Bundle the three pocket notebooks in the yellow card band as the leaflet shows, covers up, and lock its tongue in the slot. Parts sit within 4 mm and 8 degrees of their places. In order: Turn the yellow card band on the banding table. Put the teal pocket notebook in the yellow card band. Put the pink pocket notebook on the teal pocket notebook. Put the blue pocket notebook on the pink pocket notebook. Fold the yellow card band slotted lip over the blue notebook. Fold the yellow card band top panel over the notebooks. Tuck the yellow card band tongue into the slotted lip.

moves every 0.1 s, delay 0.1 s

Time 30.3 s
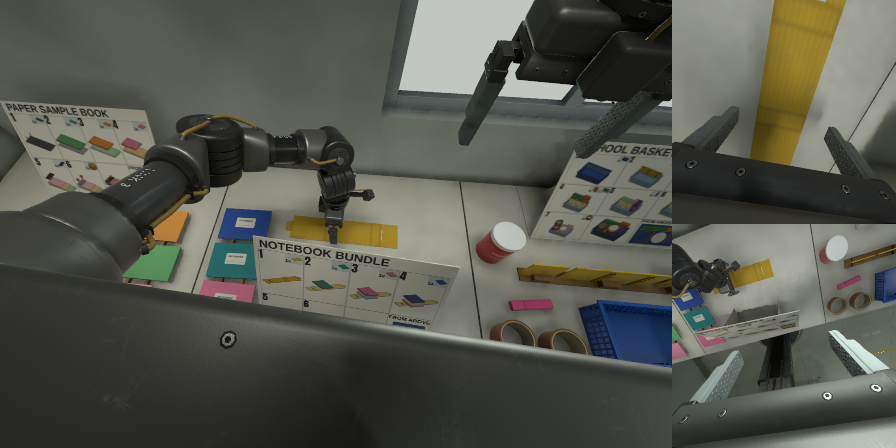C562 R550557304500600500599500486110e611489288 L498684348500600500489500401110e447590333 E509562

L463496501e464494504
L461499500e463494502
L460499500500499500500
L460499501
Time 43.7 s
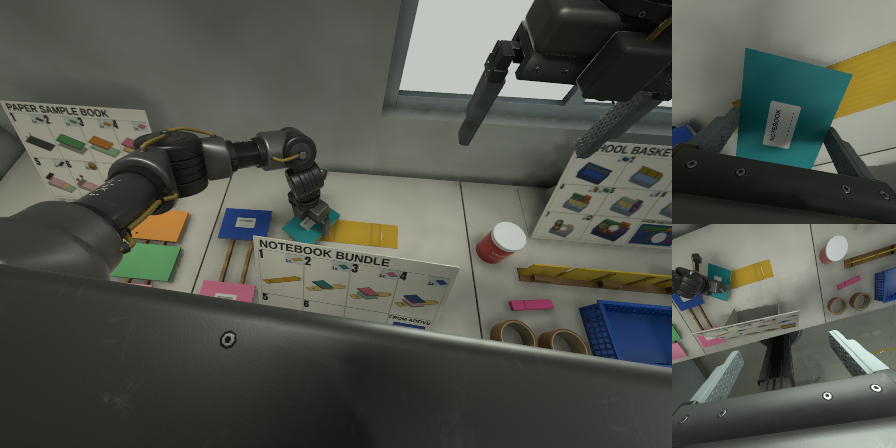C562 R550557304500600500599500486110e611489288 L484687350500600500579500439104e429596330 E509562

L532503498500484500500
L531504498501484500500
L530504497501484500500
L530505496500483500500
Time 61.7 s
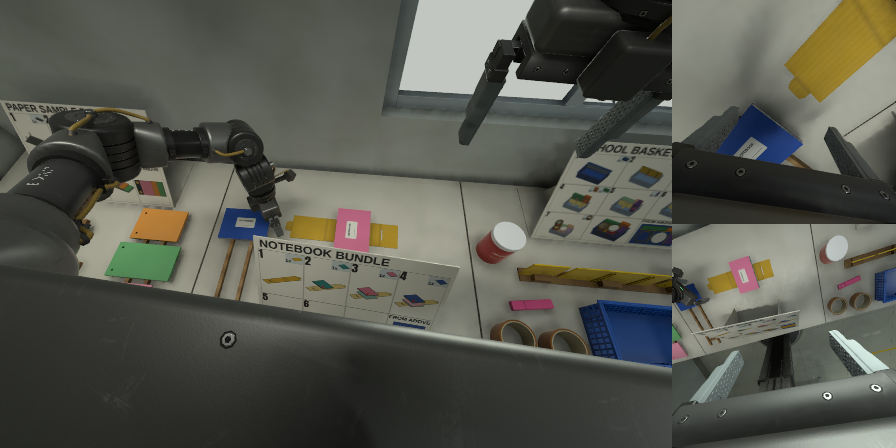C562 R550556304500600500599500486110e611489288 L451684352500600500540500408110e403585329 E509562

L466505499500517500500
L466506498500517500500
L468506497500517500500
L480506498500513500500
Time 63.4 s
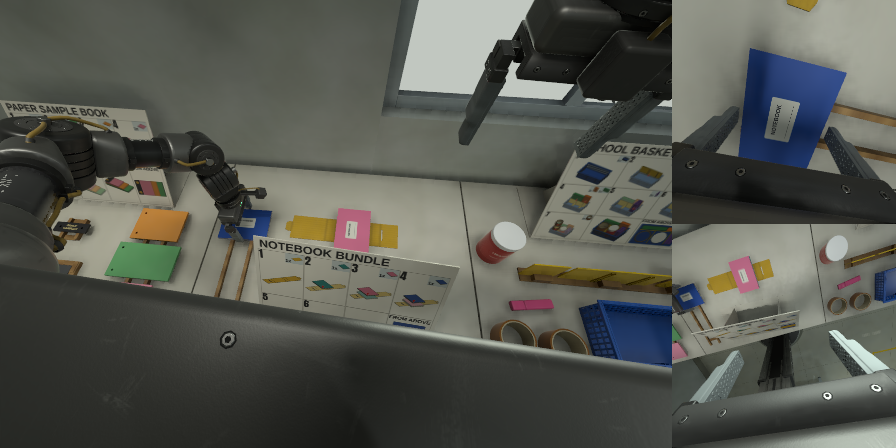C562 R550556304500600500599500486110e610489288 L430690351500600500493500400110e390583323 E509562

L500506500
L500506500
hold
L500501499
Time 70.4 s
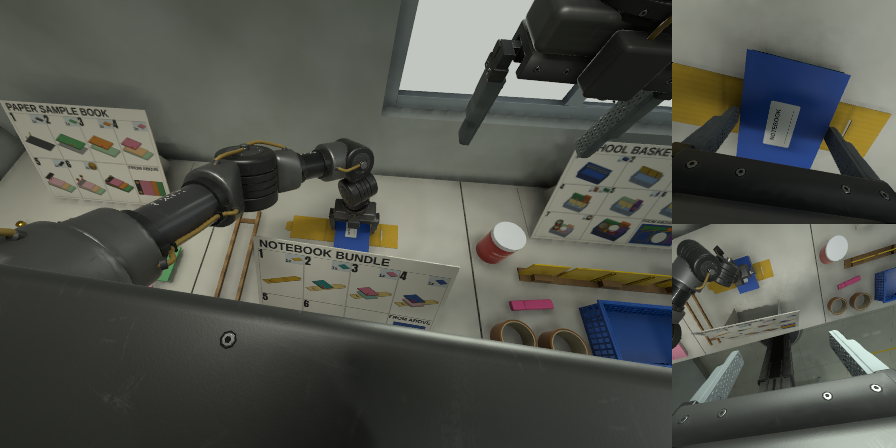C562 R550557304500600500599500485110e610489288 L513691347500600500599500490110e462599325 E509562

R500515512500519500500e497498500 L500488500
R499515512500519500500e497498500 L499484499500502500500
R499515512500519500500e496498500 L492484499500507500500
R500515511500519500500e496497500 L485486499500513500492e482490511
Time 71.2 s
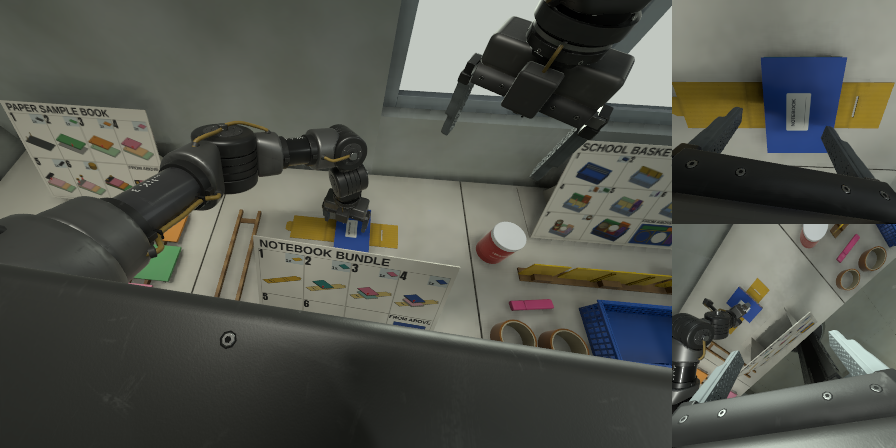C562 R550570314500600500576500435110e607487289 L506683347500600500593500464096e454593331 E509562

R500515511500519500500 L487500502500518500500
R500515512501519500500 L486499502500518500500
R500515511501519500500 L486500501500518500500
R500515511501519500500 L487500501500517500500
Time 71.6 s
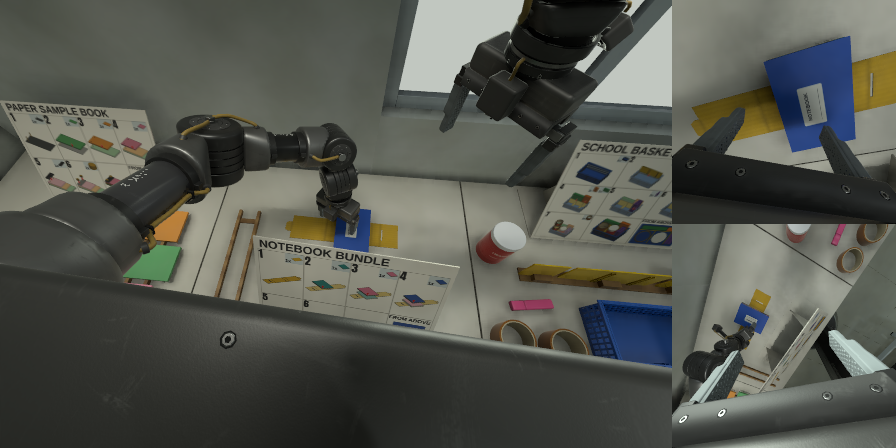C562 R550576318500600500555500417110e605491293 L501683348500600500581500441096e448590333 E509562

R500515511500519500500 L488500501500518500500
R500515511500518500500 L488500501500518500500
R500514512500518500500 L487500501499518500500
R501514511500519500500 L486500502500517500500
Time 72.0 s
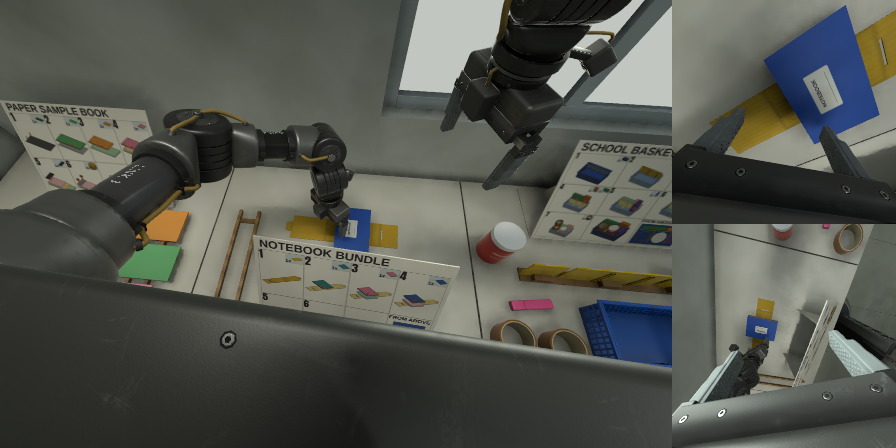C562 R550582323500600500530500405110e605496298 L496683348500600500562500422096e443589334 E509562

R501514511501519500500 L486499502500518500500
R500514511501519500500 L486499501500518500500
R500515511500519500500 L487499501500517500500
R500516510500519500500e497510508 L486499501500517501500
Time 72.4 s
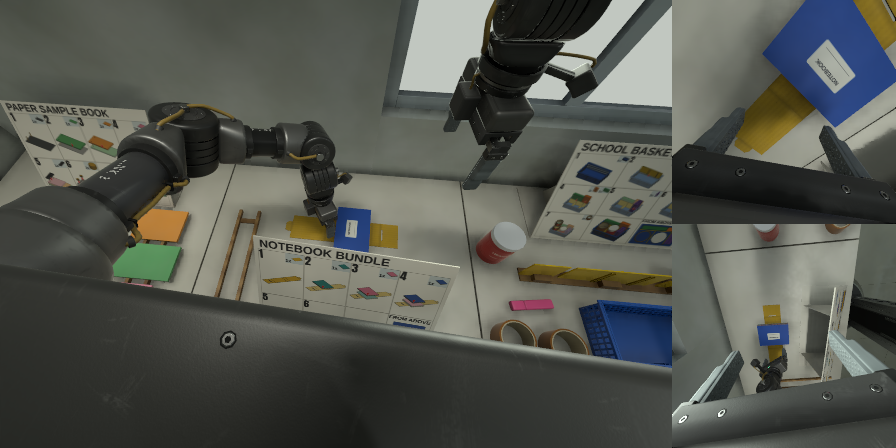C562 R550588328500600500502500400110e604501302 L490683349500600500540500408096e438587335 E509562

R500517509500519500500e498510507 L487499501500518500500
R499518507501519500500 L487499501500518500500
R499519505501519500500 L486499501500518500500
R499518505500519500500 L487499502500518500500
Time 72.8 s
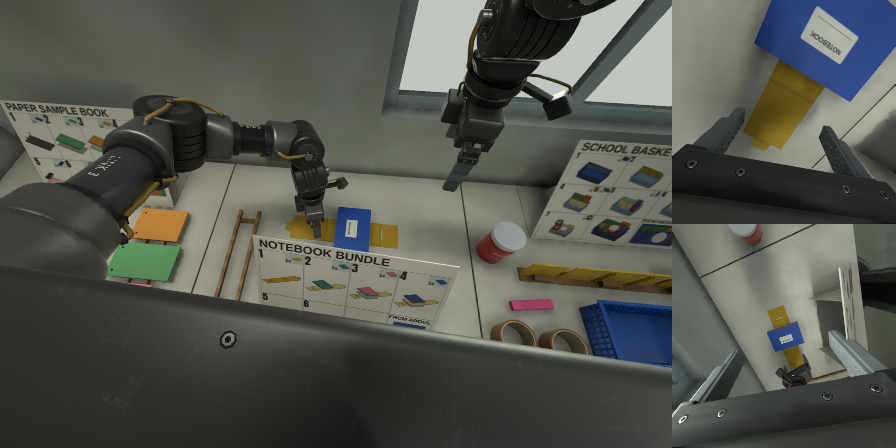C562 R550596332501600500474500403110e602505306 L484682349500600500515500401096e433584336 E509562

R499518505500519500500 L486500502500517500500
R499519505500519500500 L488500502500516500500
R498520505501519500500 L492500501500510500500
R498520505501519500500 L497500500500504500500
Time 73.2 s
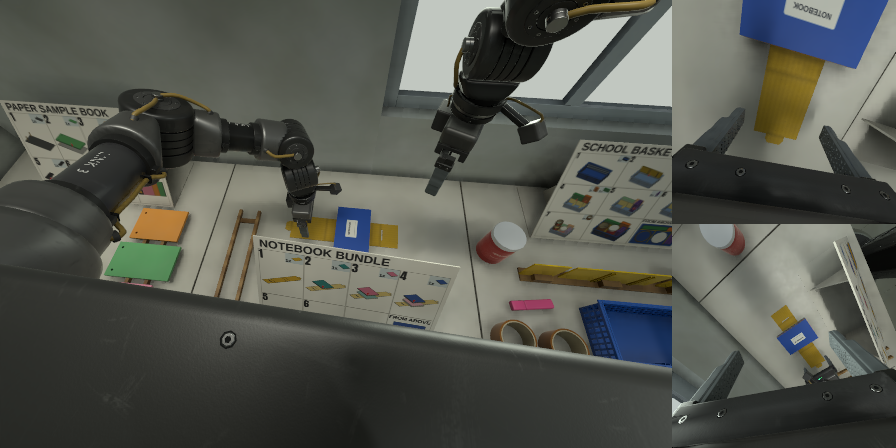C562 R550604334501600500448500414110e602512309 L479682350500600500490500400096e429582336 E509562

R499519505500519500500
R500519505500519500500
R500519505500519500500
R499519506501519500500
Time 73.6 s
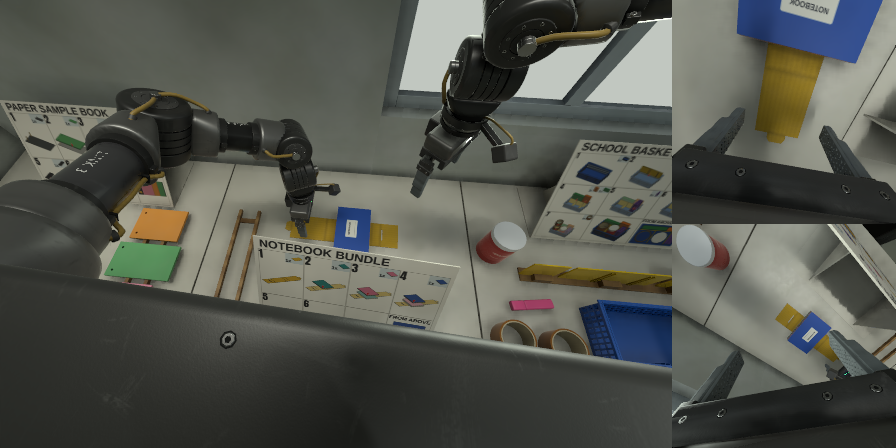C562 R549612336501600500426500432110e601519313 L478682350500600500489500401096e428582337 E509562

R498519505500519500500
R498518506500520500500e498512505
R499518506500520500500
R499519506501519500500
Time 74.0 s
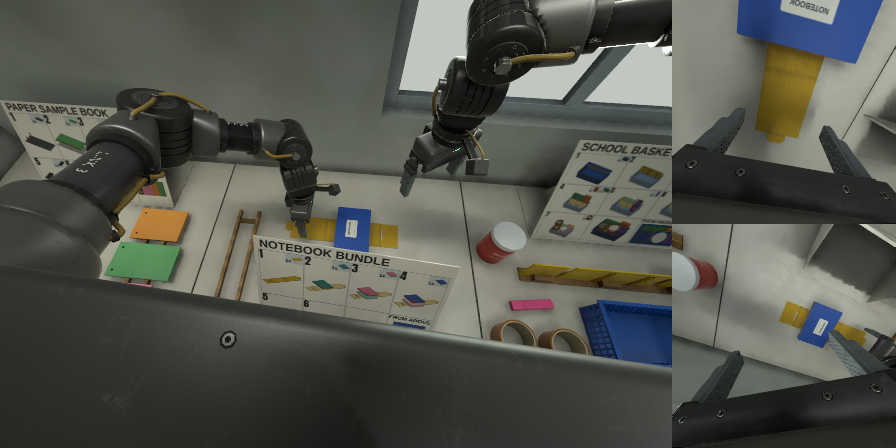C562 R549620339501600499410500456110e599526315 L479682350500600500489500401096e428582336 E509562

R499520505501519500500
R499520505500519500500 L500499500
R499519505500519500500
R499519505500519500500
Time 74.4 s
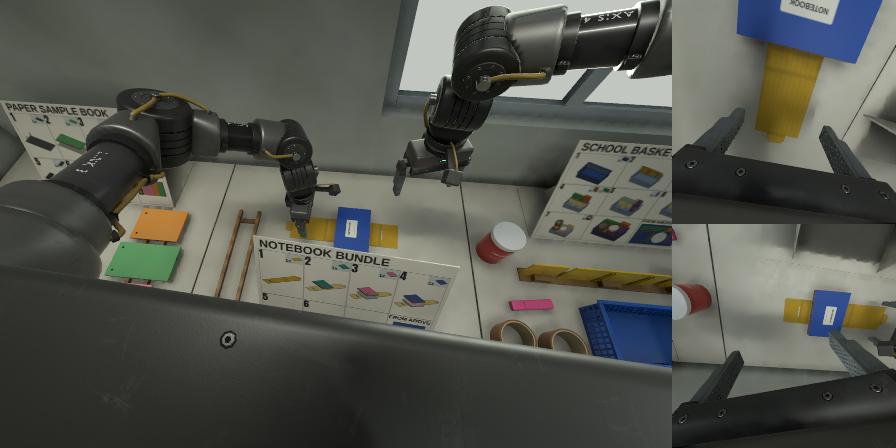C562 R548629341501600499401500483110e598533318 L479682350500600500489500401096e428582337 E509562

R499519505501519500500
R499519505501520500486
R499519503500519500500
R499520501500519500500
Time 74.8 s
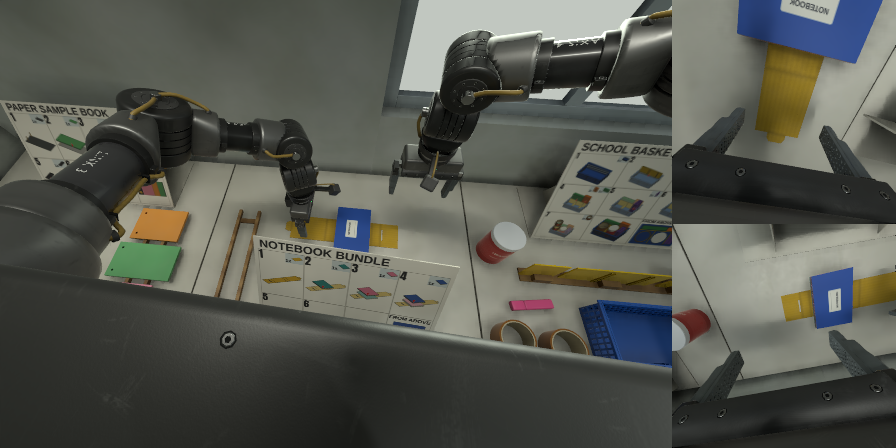C562 R548637343501600500401501512110e597540319 L479682350500600500489500401096e428582337 E509562

R499520500500519500500
R498518500501518500500
R498511500501512500500
hold
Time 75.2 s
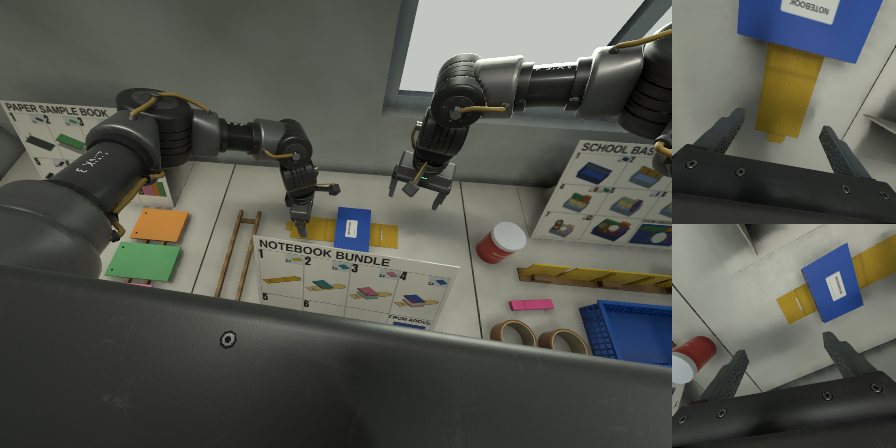C562 R547645343500600500407500537096e596548320 L479682350500600500489500401096e428582336 E509562

hold
hold
R500508500500507500500
R499517501500515500500
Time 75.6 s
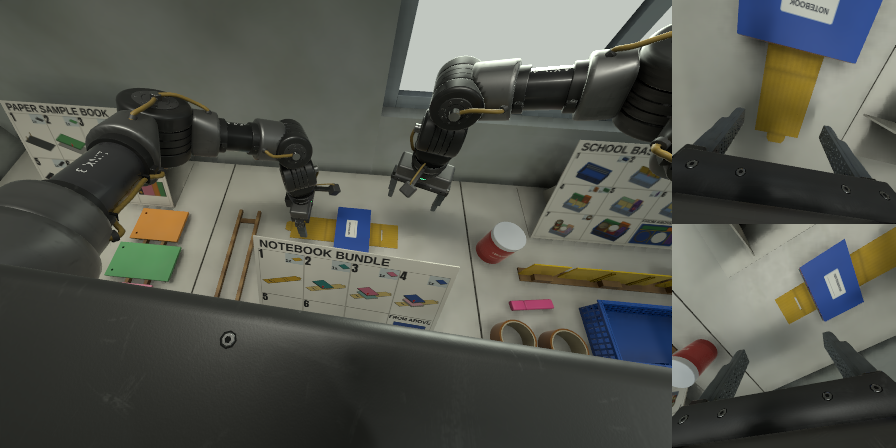C562 R547645343500600500408500540096e596549320 L479682350500600500489500401096e428582337 E509562

R498521500500519500500e497516500
R498520500500520500500e498515499
R499519500500520500500e498516499
R499519500500519500500e498516499
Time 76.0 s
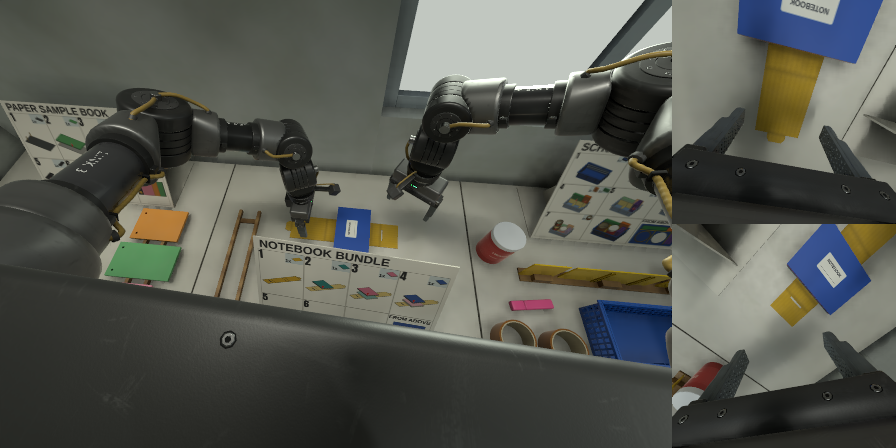C562 R546654343500600500423500564096e595556320 L479682350500600500489500401096e428582336 E509562

R499520500500519500500
R498519501500519500500
R497519501500519500500
R498520500500519500500
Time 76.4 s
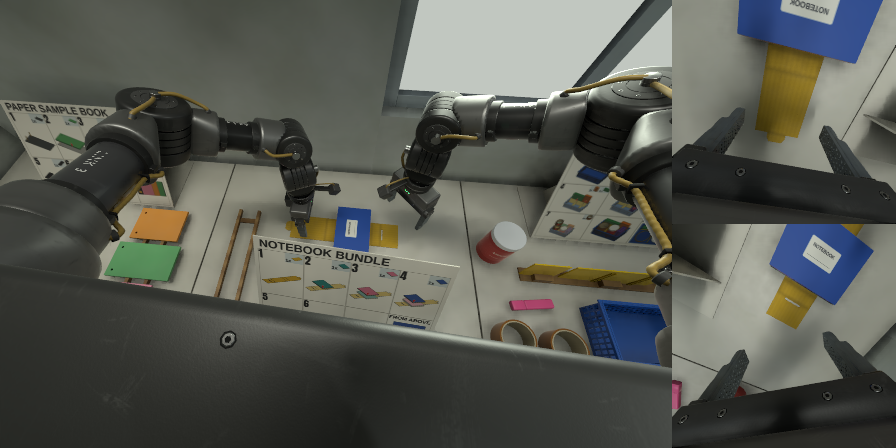C562 R546662344500600499443501582096e593562319 L478682350500600500489500401096e428582337 E509562

R498520499500520500500
R499519500501520500500
R499519500501519500500
R499519499500519500500
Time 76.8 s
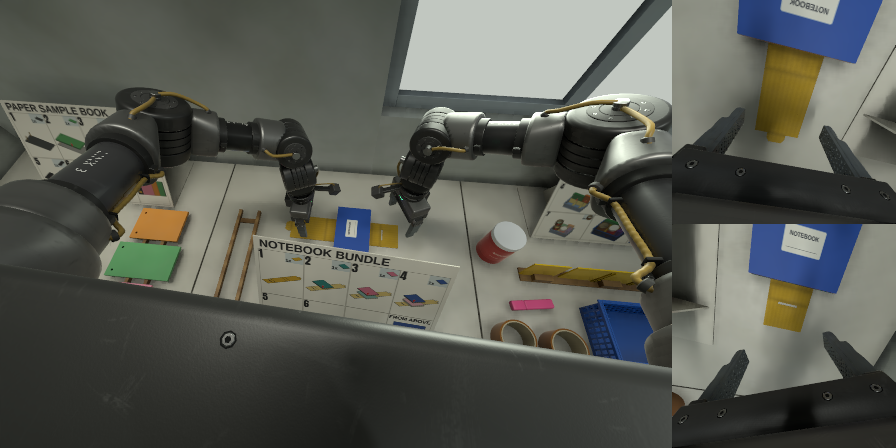C562 R545670344500600500469500595096e591570318 L479682350500600500489500401096e428582337 E509562

R498519500500519500500
R498519501500519500500
R498519501500519500500
R498518500500518500500
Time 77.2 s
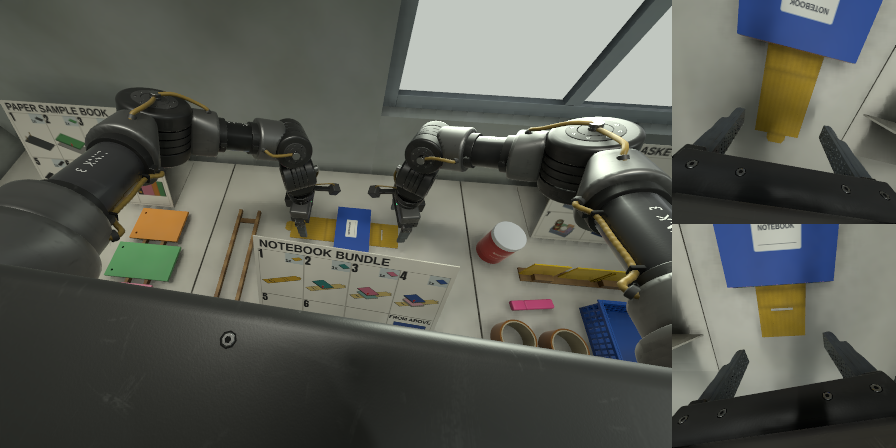C562 R544678344500600499497501600096e590578317 L479682350500600500489500401096e428582337 E509562

R498511500501512500500
R499504500
hold
hold
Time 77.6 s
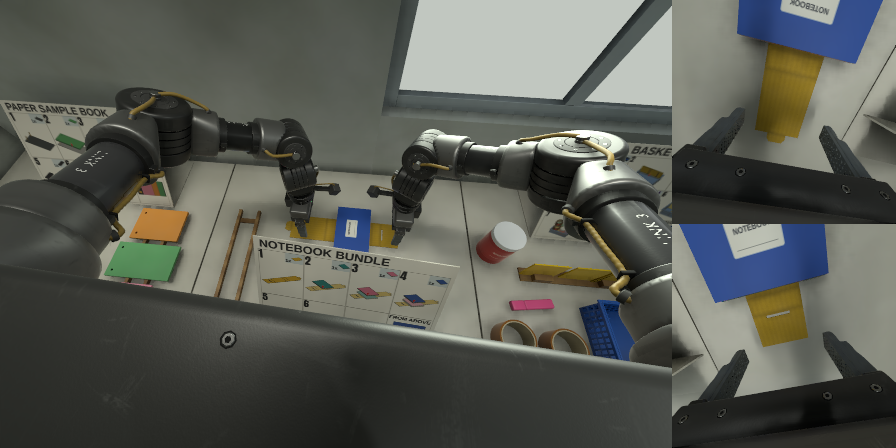C562 R544682344500600500511500599096e588583316 L479682350500600500489500401096e428582337 E509562

R502510499
R503520498
R503526497
R503524499500499500500
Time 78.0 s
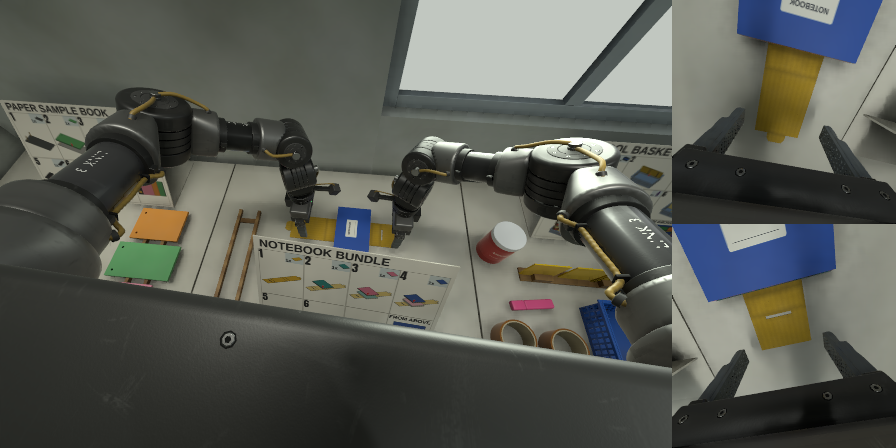C562 R545688343500600500511500599096e587585315 L479682350500600500489500401096e428582337 E509562

R503520499e493509497
R501514499e494506498
R500508500e497504498
R500505499e499503499
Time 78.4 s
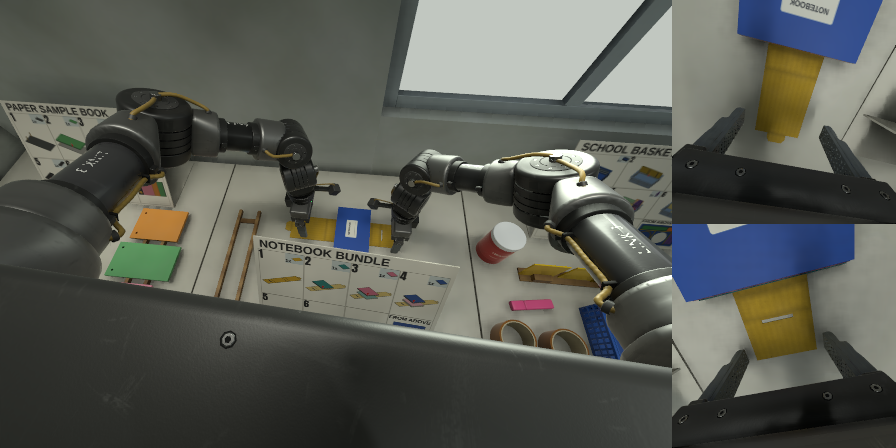C562 R545696343500600499510501599096e585590313 L479682350500600500489500401096e428582337 E509562

R501503500
R501502499
hold
hold
R500502500500500500497
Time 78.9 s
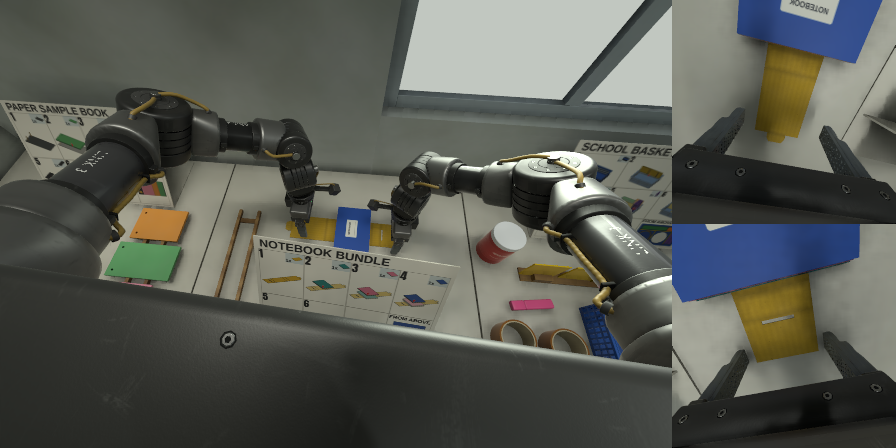C562 R546696343500600500510500599096e584590313 L479682350500600500489500401096e428582337 E509562

hold
hold
hold
R500502500500500500497
hold
